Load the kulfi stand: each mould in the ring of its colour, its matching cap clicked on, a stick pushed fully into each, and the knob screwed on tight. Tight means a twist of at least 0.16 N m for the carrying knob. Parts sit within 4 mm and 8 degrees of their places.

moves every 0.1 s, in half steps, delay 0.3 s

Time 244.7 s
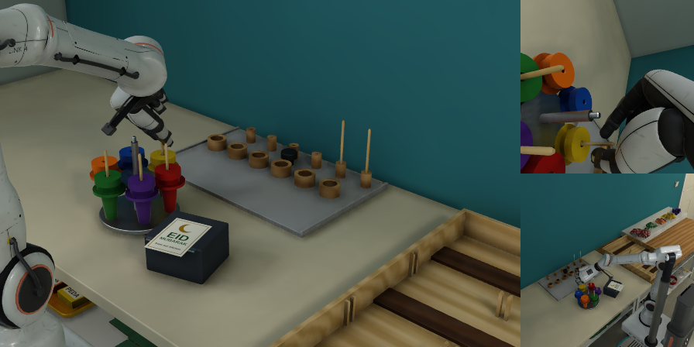C526 R447654609540582541432496574006t521547677i522586678m509563604r486557593l470555584e403567472

R564472516500510502500
R591490525500514500500
R599500531500514500500
R597498532502516499500
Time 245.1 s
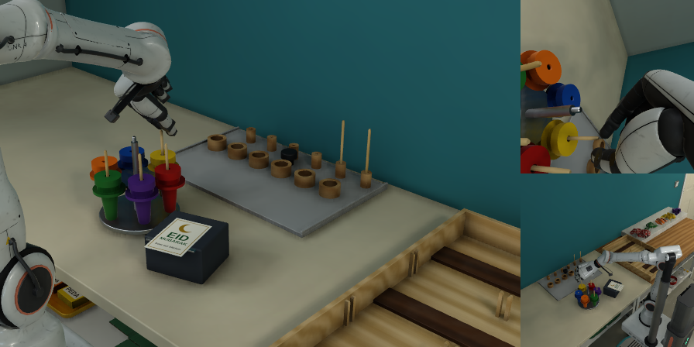C526 R450647610540582540434496575006t521547677i522586678m509562606r486557593l470555584e403567473

R595496532502516499500
R594496530502516499500
R597496531502516499500
R600498529503516497500
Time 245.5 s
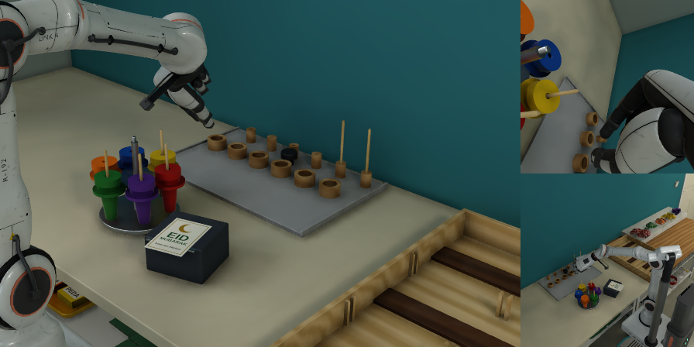C526 R471646616544583536442495582006t521547677i522586678m509562606r486557593l470555584e410568484

R600500529505516497500
R596500528505516497500
R594500528503514497500
R594500530502514499500
